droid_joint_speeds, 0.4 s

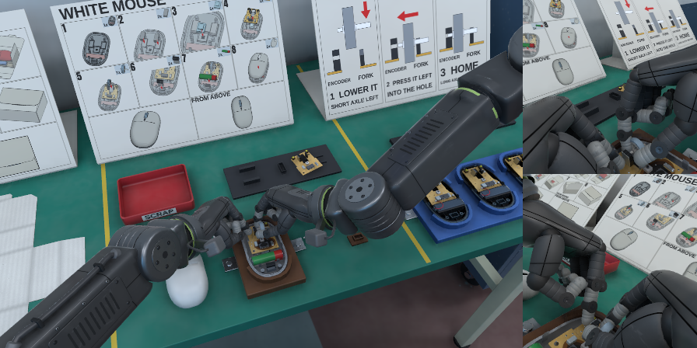R joints 98 23 -118 121 -161 56 -51, 472 65 35, 14 45 -88, 96 14 23, 0, tips 26 35 101, 14 52 105, 6 38 52, -9 36 47, -19 35 43. L joints 82 58 -99 111 102 -22 17, 482 93 35, -19 -56 -80, -85 50 -15, 0, tips 18 -37 68, 14 -41 105, 6 -36 63, -8 -34 55, -19 -33 50. Torso joints 603. Camera 124 236 596, 60 -30 -74, -47 -88 -3

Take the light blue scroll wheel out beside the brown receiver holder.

[-0.03, -0.14, 0.12, -0.06, 0.27, 0.26, 0.15, 0.99, -0.001, -0.011, 0.006, -0.003, 0.008, 0.002, 0.000, 0.000, 0.003, 0.000, 0.000, 0.000, 0.002, 0.000, 0.003, -0.01, 0.01, 0.01, 0.00, 0.01, 0.00, -0.02, 1.00, 0.000, 0.000, 0.000, 0.000, 0.000, 0.000, 0.000, 0.000, 0.000, 0.000, 0.000, 0.000, 0.000, 0.000, 0.000, 0.000]
